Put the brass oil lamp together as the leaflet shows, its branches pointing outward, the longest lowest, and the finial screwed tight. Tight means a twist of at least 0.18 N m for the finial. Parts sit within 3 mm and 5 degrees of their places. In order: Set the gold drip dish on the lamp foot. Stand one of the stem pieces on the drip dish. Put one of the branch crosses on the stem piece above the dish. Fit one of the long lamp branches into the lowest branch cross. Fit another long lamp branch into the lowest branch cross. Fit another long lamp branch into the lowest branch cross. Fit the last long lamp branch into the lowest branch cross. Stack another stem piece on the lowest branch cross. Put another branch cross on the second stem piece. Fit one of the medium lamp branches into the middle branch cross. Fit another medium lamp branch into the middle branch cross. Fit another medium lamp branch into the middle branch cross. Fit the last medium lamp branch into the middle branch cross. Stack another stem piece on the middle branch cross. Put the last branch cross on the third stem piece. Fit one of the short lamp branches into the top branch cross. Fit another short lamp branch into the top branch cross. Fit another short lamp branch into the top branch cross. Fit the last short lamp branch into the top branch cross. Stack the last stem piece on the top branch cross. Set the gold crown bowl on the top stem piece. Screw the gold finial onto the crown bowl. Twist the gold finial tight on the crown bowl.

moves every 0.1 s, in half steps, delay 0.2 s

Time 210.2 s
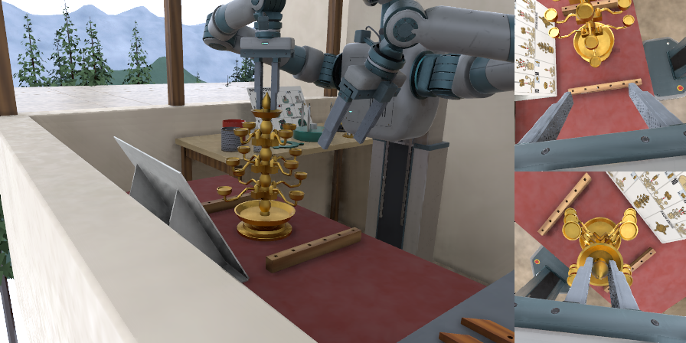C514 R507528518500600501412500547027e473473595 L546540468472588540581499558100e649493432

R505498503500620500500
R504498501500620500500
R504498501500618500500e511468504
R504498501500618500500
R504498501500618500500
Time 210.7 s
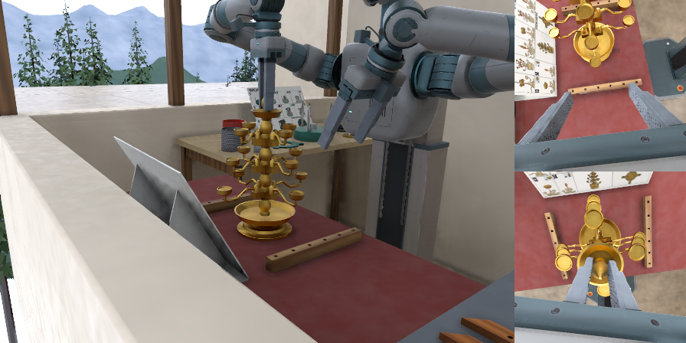C514 R507528518501600500487500599027e475466597 L546540468472588540581499558100e649493432

R504498499500618500500e516466502
R504498499500620500500
R504498497500620500500
R504498497500620500500
R504498497500618500500e522462499
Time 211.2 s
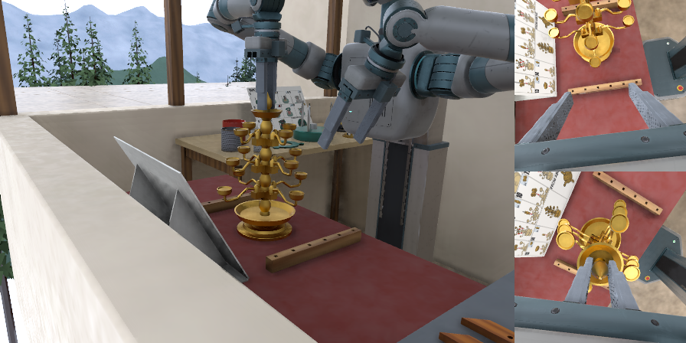C514 R507528519501600500565500576027e478460599 L546540468472588540581499558100e649493432

R504498497500618500500
R501498496500616500500
R501498496500600500500
R501498496500584500500e522470497
R499498496498574500500
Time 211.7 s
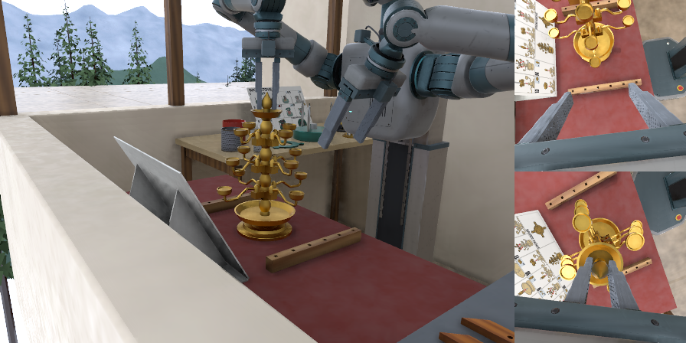C514 R508528519500600500600500493027e482451600 L546539468472588540581499558100e649493432

R499498496498566502500
R499498496498548502500
R499498496498528502500
R499498496498514500500
R497498496498510500500
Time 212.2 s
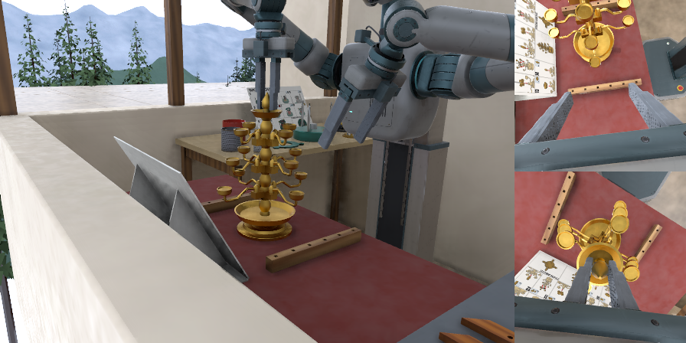C514 R508528519500600500580500439027e486445600 L546540468472588540581499558100e649493432

R497498496498510500500
R497498496498510502500
hold
hold
hold
